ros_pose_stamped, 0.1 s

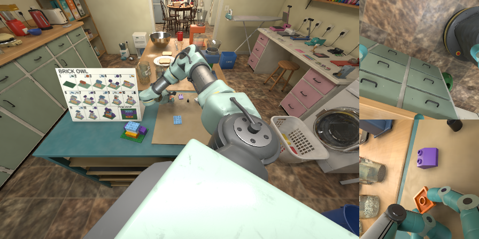R 502 -553 906, 8 -82 -56, -7 56 -83, 36, tips 0 28 103, 15 12 146, -28 12 151. L 359 428 1095, 0 0 -100, 0 -100 0, 142, tips 0 82 147, 71 -41 147, -71 -41 147. Base. Head -54 50. Camera 71 -62 1437, 38 -52 -77, -81 -59 0
right_pose: {position: {x: 0.5022, y: -0.5528, z: 0.9055}, orientation: {x: -0.052, y: 0.882, z: -0.468, w: 0.019}}
right_gripper: {position: 0.0359}
right_thumb: {thumb_x: 0.0000, thumb_y: 0.0284, thumb_z: 0.1026}
right_index: {index_x: 0.0152, index_y: 0.0123, index_z: 0.1462}
right_middle: {middle_x: -0.0276, middle_y: 0.0117, middle_z: 0.1505}
left_pose: {position: {x: 0.3585, y: 0.4283, z: 1.0951}, orientation: {x: 1.000, y: 0.000, z: -0.001, w: 0.000}}
left_gripper: {position: 0.1421}
left_thumb: {thumb_x: 0.0000, thumb_y: 0.0820, thumb_z: 0.1466}
left_index: {index_x: 0.0711, index_y: -0.0411, index_z: 0.1465}
left_middle: {middle_x: -0.0711, middle_y: -0.0410, middle_z: 0.1465}
base: {forward: 0.0000, left: 0.0000, turn_left: 0.000}
head: {pan: -0.941, tilt: 0.873}

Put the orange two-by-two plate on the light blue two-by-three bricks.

right_pose: {position: {x: 0.5020, y: -0.5523, z: 0.9123}, orientation: {x: -0.052, y: 0.882, z: -0.468, w: 0.019}}
right_gripper: {position: 0.0204}
right_index: {index_x: 0.0041, index_y: 0.0115, index_z: 0.1418}
right_middle: {middle_x: -0.0158, middle_y: 0.0108, middle_z: 0.1478}
left_pose: {position: {x: 0.3584, y: 0.4284, z: 1.0951}, orientation: {x: 1.000, y: 0.000, z: -0.001, w: 0.001}}
